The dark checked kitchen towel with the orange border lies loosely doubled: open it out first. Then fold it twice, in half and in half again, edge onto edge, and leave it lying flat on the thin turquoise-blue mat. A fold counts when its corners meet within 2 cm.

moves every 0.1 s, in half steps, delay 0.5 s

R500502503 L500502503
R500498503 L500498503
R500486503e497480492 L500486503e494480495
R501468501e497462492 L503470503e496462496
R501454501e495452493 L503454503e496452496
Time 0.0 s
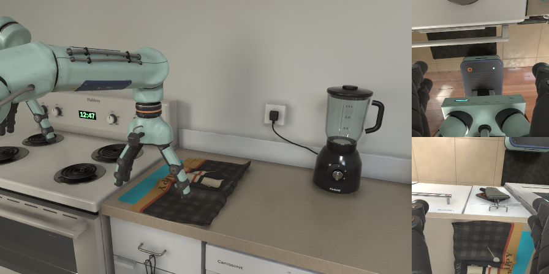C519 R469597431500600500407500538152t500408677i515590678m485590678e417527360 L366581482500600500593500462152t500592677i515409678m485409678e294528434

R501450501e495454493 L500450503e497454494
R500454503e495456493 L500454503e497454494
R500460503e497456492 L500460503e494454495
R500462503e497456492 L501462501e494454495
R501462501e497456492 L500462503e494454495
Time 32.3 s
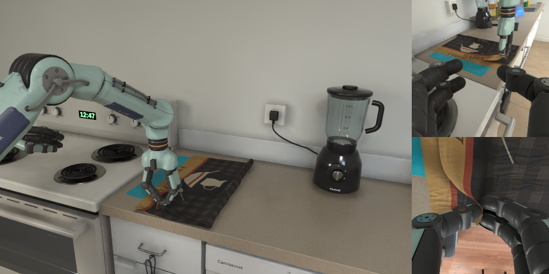C519 R468634480503600499595497470000t500490673i515510676m485509676e418530416 L378595496595527516516500401050t500537676i515464678m485465678e225565481

Rm500495498
Rt500505498i500494498
Rm500494498
Rt500506498
hold
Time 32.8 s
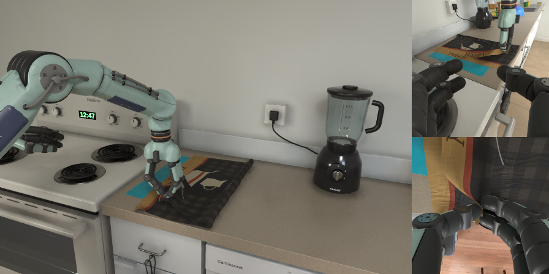C519 R470629480503600499595497470000t500491674i515510676m485509676e418529415 L378595496595527516516500401050t500537676i515464678m485465678e225565481

Ri500494498
hold
R501502501i500493498 Lt500501500i500499500m500498500
R513484501499504501500m500493498 Lt500505500i500495500m500495500
R528462499500506503500 Lt500508500i500492500m500491500
R545442498503508503500t500507497 Lt500511500i500489500m500489500
R556430494504508501500i500493497 Lt500511500i500489500m500488500
R570428494508504497500 Lt500512500i500488500m500488500
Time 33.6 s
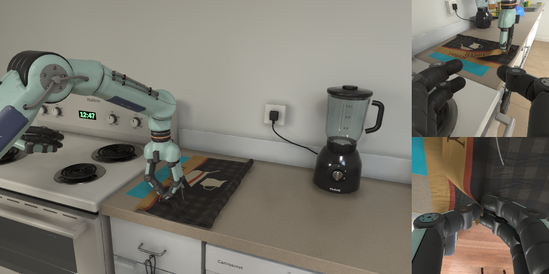C519 R469629480503600499595497470000t500491674i515510677m485509677e418529415 L378595496595527516516500401050t500537676i515464678m485465678e225565481

R583432492512500492500m500493497 Lt500511500i500488500m500489500
R597444485515498489500 Lt500511500i500488500m500489500
R605458479516496488500 Lt500511500i500489500m500489500
R609474472517498491500 Lt500509500i500492500m500491500
R610484465515500492500
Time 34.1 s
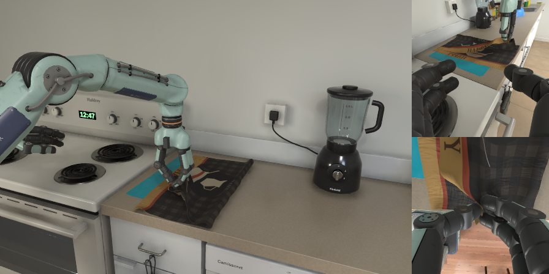C519 R481614479502600502594499465000t500491675i515509677m485509677e423530412 L378595496595527516516500401079t500552676i515450678m485450678e225565481

R613496459515502492500
R611508455514502491500
R608520452514502491500 Li500499500
R605528452515502492500
R601540451515502492500
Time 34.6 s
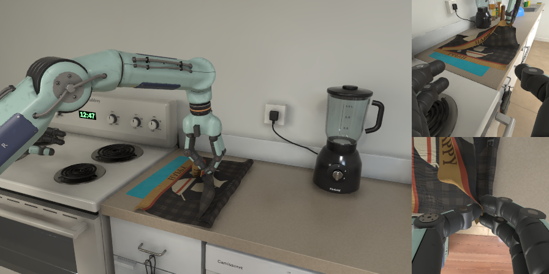C519 R508603472510598516594496466000t500491675i515509677m485509677e433533405 L378595496595527516516500401109t500566677i515436678m485435678e225565481

R598550448515502492500
R587562449514502494500
R578570449514504494500
R564578453510502495500
R550580456507502498500
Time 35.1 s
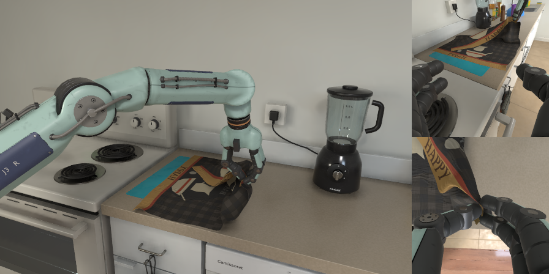C519 R536608459517594528593494464000t500491675i515509677m485509677e447543397 L378595496595527516516500401110t500567677i515435678m485435678e225565481

R535578464
R524572473
R513558485500500500500
R508544494
R506526500
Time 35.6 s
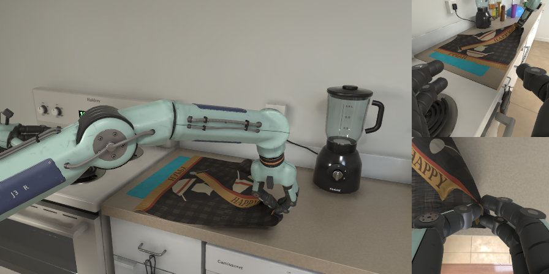C519 R554625446521591537592494462000t500491675i515509677m485509677e458555388 L378595496595527516516500401110t500567677i515435678m485435678e225565481

hold
hold
hold
Ri500494498m500495498
Rt500499499i500501499m500502499
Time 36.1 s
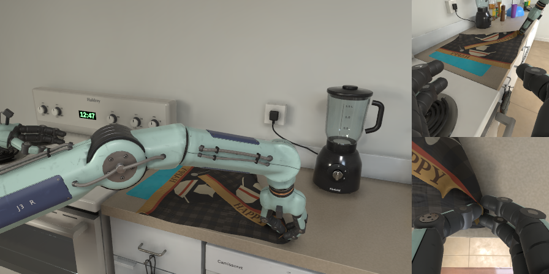C519 R558638442521590537592495461000t500491675i515509677m485508677e462561386 L378595496595527516516500401110t500567677i515435678m485435678e225565481

Rt500487502i500512501m500514501
Rt500480502i500518501m500519501
Rt500482502i500516501m500517501
Rm500510501
Rt500497500
hold
R503500503t500498500i500503500m500502500
R503486503m500502500
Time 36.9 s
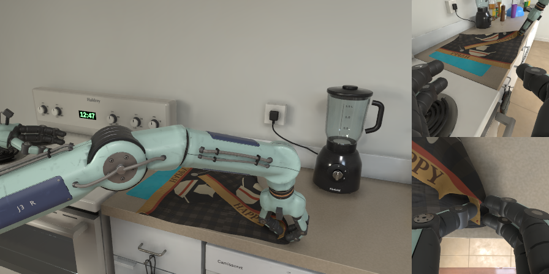C519 R558638442521590537592495461016t500480676i515519678m485519677e462561386 L378595496595527516516500401110t500567677i515435678m485435678e225565481

R504470501t500498500m500502500
R504456501t500496500i500504500m500505500
R499448504501500499500t500498500i500502500m500502500
R484440512504500498500t500495500i500505500m500505500
R467430519506500497500t500498500i500502500m500502500
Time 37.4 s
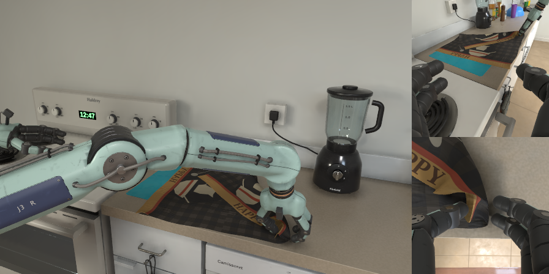C519 R558638442521590537592495461037t500470677i515529678m485529678e462561386 L378595496595527516516500401110t500567677i515435678m485435678e225565481

R450428525507500495500t500495500i500505500m500505500
R441430530508500494500t500499500i500501500m500501500
R435430533511500494500t500496500i500504500m500504500
R434428532511500494500t500499500i500501500m500501500
R432426533511500494500t500495500i500505500m500505500
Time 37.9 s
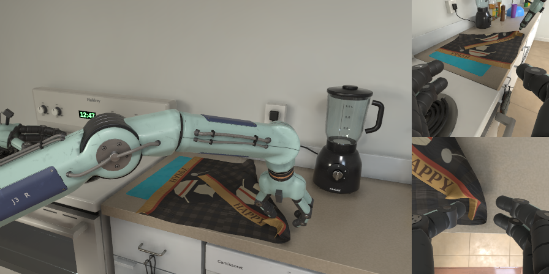C519 R555622443523589539592494461047t500464677i515534678m485534678e458550385 L378595496595527516516500401110t500567677i515435678m485435678e225565481

R435428533511500494500t500499500i500501500m500501500
R441436530510500495500t500496500i500504500m500504500
R452448524507500495500t500494500i500507500m500506500
R472472516t500490500i500510500m500510500
Rt500489500i500511500m500511500
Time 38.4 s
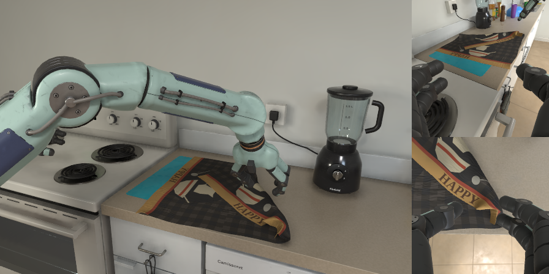C519 R538602451529583548591492460055t500461677i515538678m485538678e442526379 L378595496595527516516500401110t500567677i515435678m485435678e225565481

R502504504t500489500i500512500m500512500
Rt500489500i500512500m500512500
Rt500491500i500509500m500509500
hold
hold
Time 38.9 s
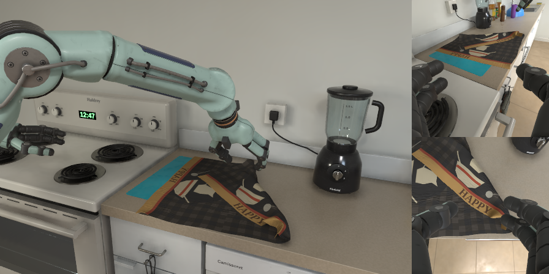C519 R528590456532579552591491459075t500450677i515548678m485548678e434517374 L378595496595527516516500401110t500567677i515435678m485435678e225565481

R492526517493500505500t500505500i500496500m500496500
R480548534486498509500t500509500i500492500m500493500
R473570551481498512500t500512500i500489500m500490500
R469578555477500514500t500509500i500489500m500489500
R466582558474500514500t500503500i500495500m500496500
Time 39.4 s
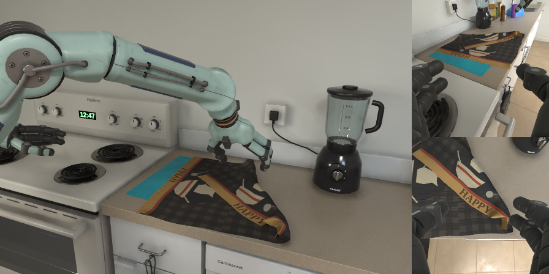C519 R528591456531580552591491459099t500438677i515560678m485560679e434517374 L378595496595527516516500401110t500567677i515435678m485435678e225565481

R466580558474500514500t500503500i500496500m500495500
R466582558475500513500t500503500m500498500
R466582558477500514500t500501500i500499500
R467580557477500514500t500502500i500498500m500498500
R470578554477500514500t500501500i500499500m500499500
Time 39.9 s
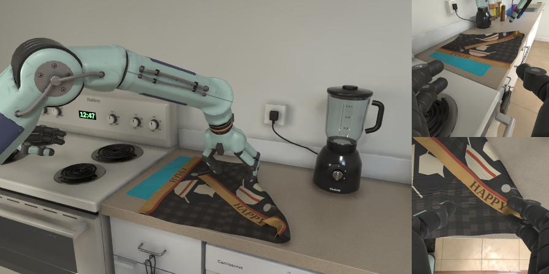C519 R521605466523589540592494461075t500450677i515548678m485549678e436523386 L378595496595527516516500401110t500567677i515435678m485435678e225565481

R479570538483500509500
R488560522490500505500
R496544510
R500532506
R503520503
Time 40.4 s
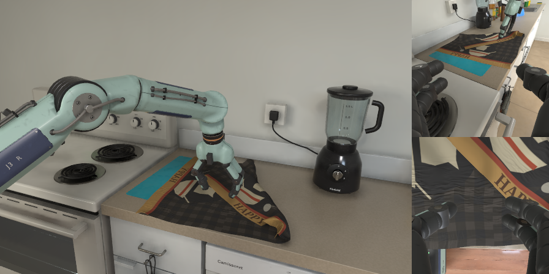C519 R511627481510598517593497462070t500453677i515546678m485546679e438547413 L378595496595527516516500401110t500567677i515435678m485435678e225565481

hold
hold
hold
hold
R503510503
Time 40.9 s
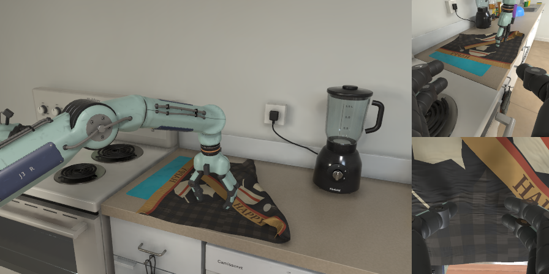C519 R509638483507599513593498462070t500453677i515546678m485546679e439555417 L378595496595527516516500401110t500567677i515435678m485435678e225565481

R503516503
R500518503
R500512503
hold
Rm500499500
hold
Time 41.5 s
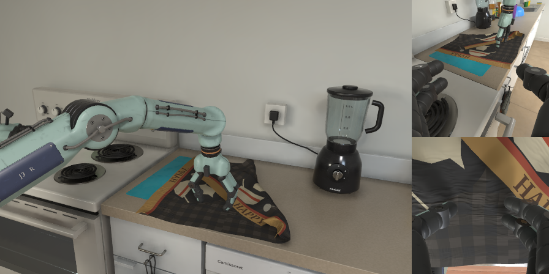C519 R509639483508599513593498463070t500453677i515546678m485546679e440555417 L378595496595527516516500401110t500567677i515435678m485435678e225565481

hold
hold
R501508501500500500500
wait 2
R490508478t500499500
R478508453499502501500
R470508443m500499500
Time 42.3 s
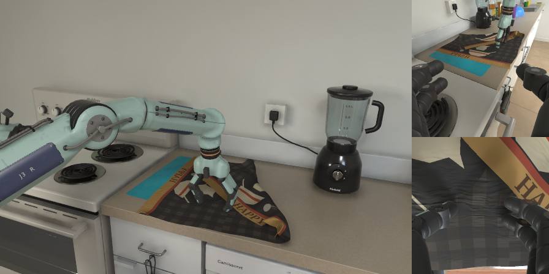C519 R509640483508599513593497462070t500453677i515546678m485546678e439555417 L378595496595527516516500401110t500567677i515435678m485435678e225565481

R471508449496502502500
R473508459e488448465
R473508467
R472508472497500503500
R471508479
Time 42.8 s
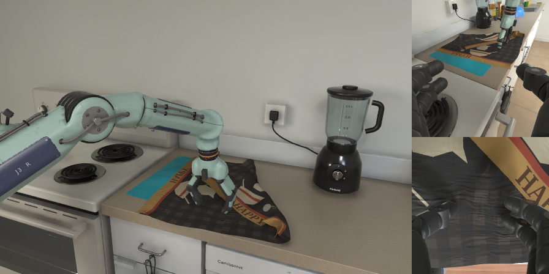C519 R506640477508599513592497462070t500453677i515546678m485545678e437545413 L378595496595527516516500401110t500567677i515435678m485435678e225565481

R468508485496502502500
R466508490
R459508498
R455506502497502503500t500499500
R448506507
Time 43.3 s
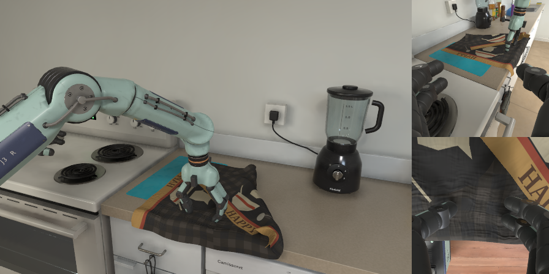C519 R500640468508599511592497461070t500453677i515546678m485545678e435536407 L378595495595527516516500401110t500567677i515435678m485435678e225565481

R443506513
R434506516m500499500
R433506517497502503500
R455506514
R482506508499500501500
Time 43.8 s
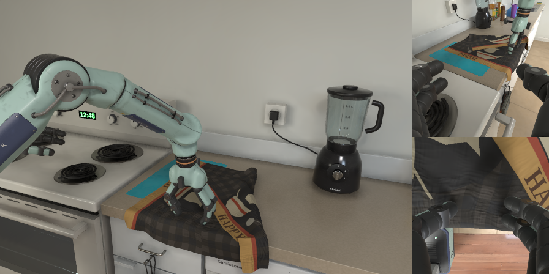C519 R490640466507599510592498460070t500453677i515546678m485546678e430530405 L378595496595527516516500401110t500567677i515435678m485435678e225565481

hold
hold
hold
R500488503
R500468508500500500500
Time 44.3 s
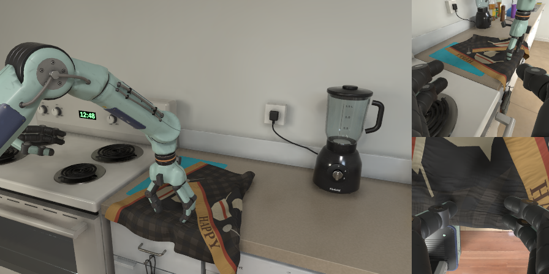C519 R475640469506599508591498459070t500453676i515546678m485546678e423525407 L378595496595527516516500401110t500567677i515435678m485435678e225565481

R502454534507506498500
R499454561513512495500t500499500i500501500m500501500
R498462585517516494500
R498468598519518493500t500499500m500502500
R499470602521520495500i500501500
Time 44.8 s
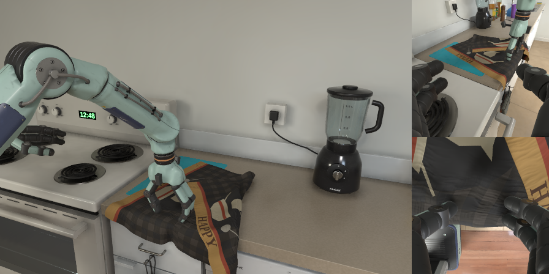C519 R475639469506600508591498459070t500453676i515546678m485546678e422525406 L378595496595527516516500401110t500567677i515435678m485435678e225565481

R496472602522518496500t500499500i500502500
R499472602524518495500
R498472601524518495500i500501500
R497476589522516496500
R499482572518512498500
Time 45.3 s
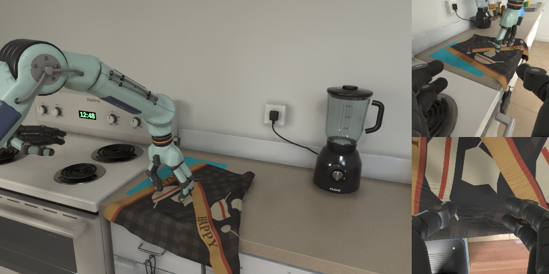C519 R475627487512597520585500448072t500452676i515546678m485546678e417525411 L378595496595527516516500401110t500567677i515435678m485435678e225565481

R501490544511508499500
hold
hold
R501504501
hold
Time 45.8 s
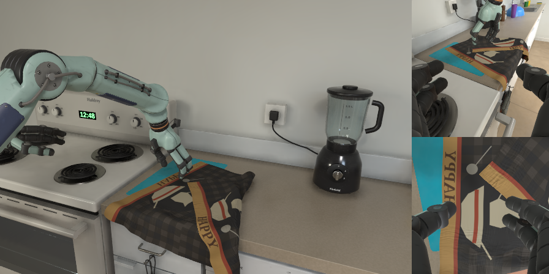C519 R474619512519591536576509436073t500451676i515547678m485547678e413530419 L378595496595527516516500401110t500567677i515435678m485435678e225565481

hold
hold
hold
hold
R522514506503482494500t500502500i500498500m500498500
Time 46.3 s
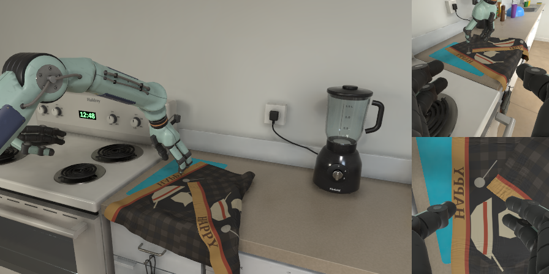C519 R474618516520590538575511434073t500451676i515547678m485547678e413531420 L378595496595527516516500401110t500567677i515435678m485435678e225565481

R542526511504462490500t500505500i500495500m500495500
R561538513506448484500
R567542515508442480500t500501500i500499500m500499500
R567540515509440478500t500504500i500497500m500497500
R566540517512442478500t500501500i500498500m500499500
R556546513512452481500t500503500i500497500m500497500
R542550511509466484500t500500501i500499500m500499500
R520544508505482491500t500499500
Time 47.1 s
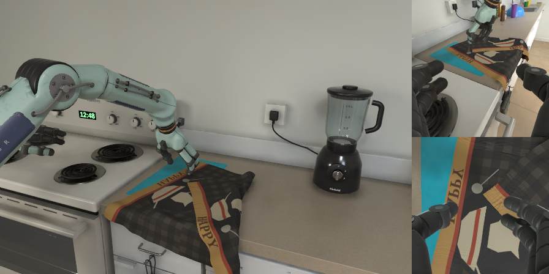C519 R481622518517588544588507453066t500455676i515544678m485544678e422535418 L378595496595527516516500401110t500567677i515435678m485435678e225565481

R507536504t500499500
R503522503501498499500
hold
hold
hold
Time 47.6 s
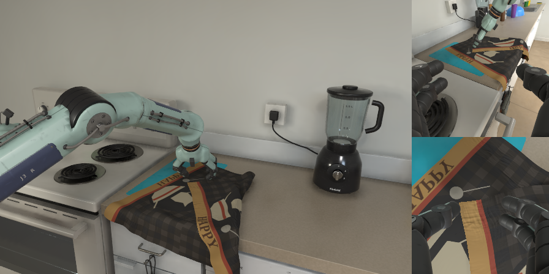C519 R495633521509582557600491496061t500458677i515541678m485541678e440550413 L378595496595527516516500401110t500567677i515435678m485435678e225565481

R501510501
R501518501
R502518504
R502512504
R501510501
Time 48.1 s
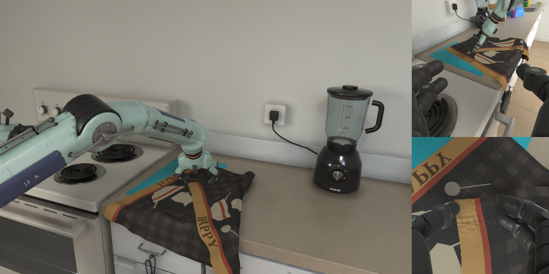C519 R496637521509581558599490500062t500457677i515542678m485541678e442553413 L378595496595527516516500401110t500567677i515435678m485435678e225565481

hold
hold
R503510503499500501500
R503510503499500504500
hold
hold
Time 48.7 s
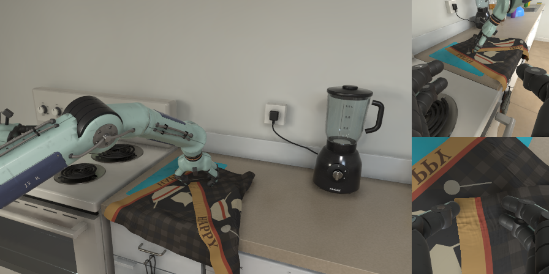C519 R496639521508581558600490499062t500457676i515542678m485541678e442554413 L378595496595527516516500401110t500567677i515435678m485435678e225565481

hold
R501510501499500499500
hold
Rm500501501
hold
hold
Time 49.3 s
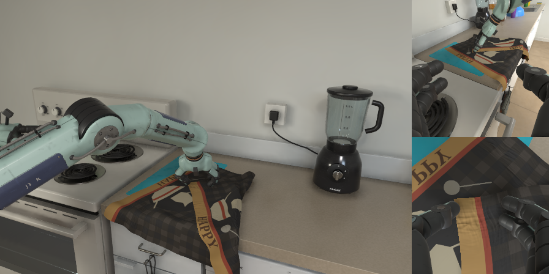C519 R496639521507581558600491499062t500457677i515542678m485541678e443555414 L378595496595527516516500401110t500567677i515435678m485435678e225565481

R504510501t500501500i500498500m500499500
R507510501t500502500m500498500
R509510502t500506499i500495499m500495499
R510510501t500509499i500494499m500494499
R510510501500500497500t500512498i500491499m500492499
R507510501t500511498i500491499m500491499
R507510501t500510498i500491499m500491499
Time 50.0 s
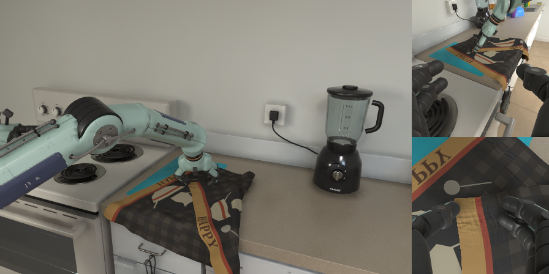C519 R496639521508581558600491499061t500457677i515541678m485541678e443555414 L378595496595527516516500401110t500567677i515435678m485435678e225565481

R509510502499500499500t500508499i500492499m500490499
Rt500506499i500494499m500491499
R506510503500500497500t500505499i500494499m500492499
R507510501t500505499i500495499m500492499
R507510501500500497500t500504500i500495500
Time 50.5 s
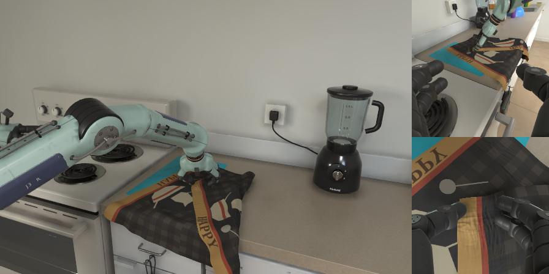C519 R498639521509581558599489500038t500471674i515531677m485533677e443556414 L378595496595527516516500401110t500567677i515435678m485435678e225565481

R506510503t500504500i500496500m500494500
R506508503498500496500t500503500i500496500m500495500
R506510503t500504500i500496500m500494500
R506510503498500496500t500504500i500496500m500495500
R506508503m500495500
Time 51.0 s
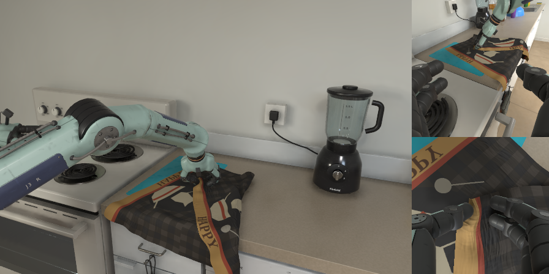C519 R500639521511580558599486500020t500480673i515521676m485523676e443556414 L378595496595527516516500401110t500567677i515435678m485435678e225565481

R507508504t500503499i500496499m500495499
R509508502500500500500t500503499i500496499m500495499
R509508502t500503500
R506506503t500503500m500497500
R506506503i500498500
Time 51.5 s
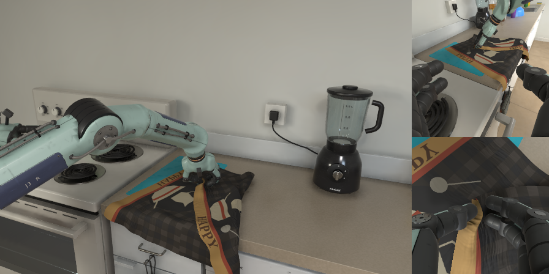C519 R501639521514580558599483500009t500485673i515516676m485518676e442555414 L378595496595527516516500401110t500567677i515435678m485435678e225565481

R509504502t500503500i500497500m500497500
R509504502
Rt500503499i500497499m500497500
Rt500504499i500497499m500497500
hold
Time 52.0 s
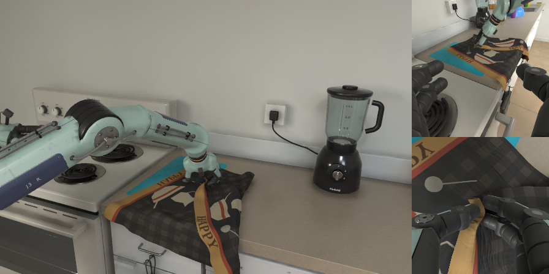C519 R503639521515580558598482500000t500489673i515512675m485512675e443556415 L378595496595527516516500401110t500567677i515435678m485435678e225565481

Ri500496500
Rt500504499m500497500
R504500501
R507488501t500505498i500495498m500496499
R511474499t500506498
R514462499m500495499
R515460498
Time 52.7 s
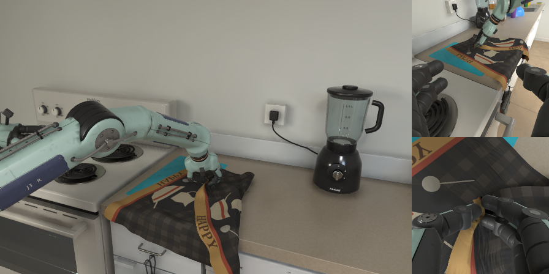C519 R504639521515580558598482500000t500490674i515510676m485509676e443557415 L378595496595527516516500401110t500567677i515435678m485435678e225565481

R513466498i500495498
R510478498t500506498
hold
R503500503m500494498
Rt500507497i500494498
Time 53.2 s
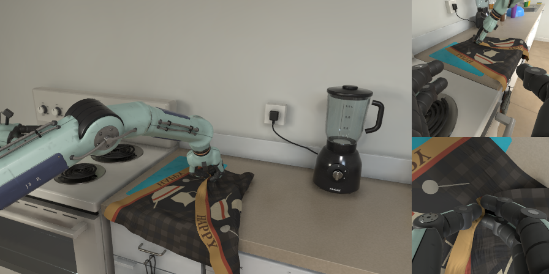C519 R506632520515580558598482500000t500491674i515509676m485509676e443556414 L378595496595527516516500401110t500567677i515435678m485435678e225565481

hold
R502504504
R503502503500502500500
R514482496501510499500
R529454486506522497500
R544432475510532495500
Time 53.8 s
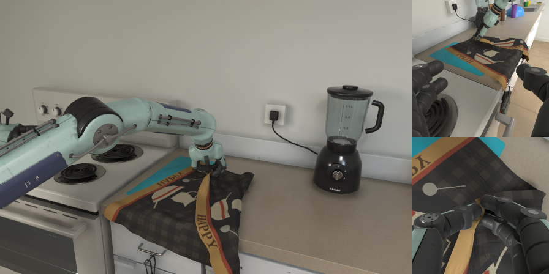C519 R507628520515580558598482500000t500491675i515509677m485509677e443554413 L378595496595527516516500401110t500567677i515435678m485435678e225565481

R558424466511538494500
R572432463514540494500i500494498
R584444460517540494500
R594462459519540493500
R600472458522538493500
R603492461524536492500i500494498m500493497
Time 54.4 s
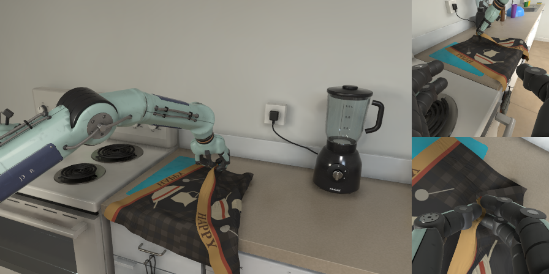C519 R514617516527577558596480482000t500491674i515509677m485509677e439544410 L378595496595527516516500401110t500567677i515435678m485435678e225565481

R606510464526536492500
R603530469526534492500
R599542474526530492500
R588552480524524492500
R580560483521520495500
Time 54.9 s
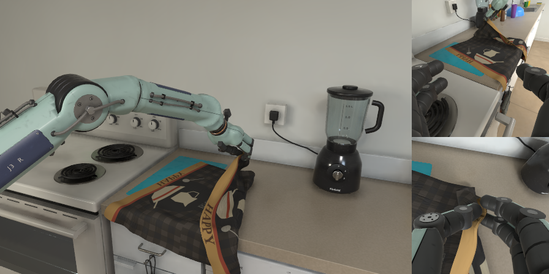C519 R535605506549566557584481449000t500491674i515509677m485509677e438541408 L378595496595527516516500401110t500567677i515435678m485435678e225565481

R569566490518514495500
R561570493514512494500
R551566495511510497500
R542554498508506497500
R527534500506504497500
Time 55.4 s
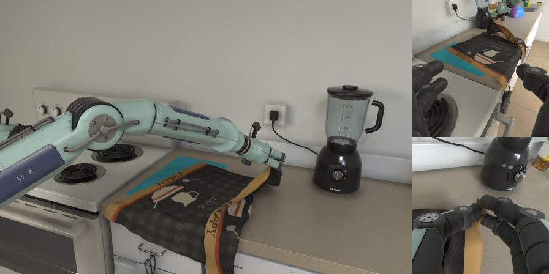C519 R561611497568550554566492425000t500491675i515509677m485509677e446554409 L378595496595527516516500401110t500567677i515435678m485435678e225565481

R513518501
hold
hold
hold
hold
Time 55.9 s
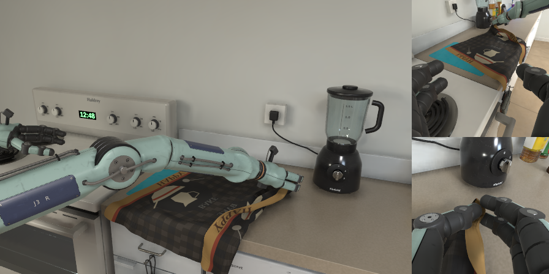C519 R577627494575541552557499418000t500491675i515509677m485509677e454579411 L378595496595527516516500401110t500567677i515435678m485435678e225565481

hold
R503502506
hold
R503504506
hold
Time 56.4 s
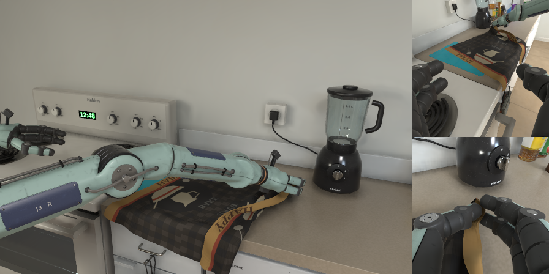C519 R577627494575540552557500418000t500491675i515509677m485509677e454579411 L378595496595527516516500401110t500567677i515435678m485435678e225565481

hold
hold
hold
R508512497
R512520489
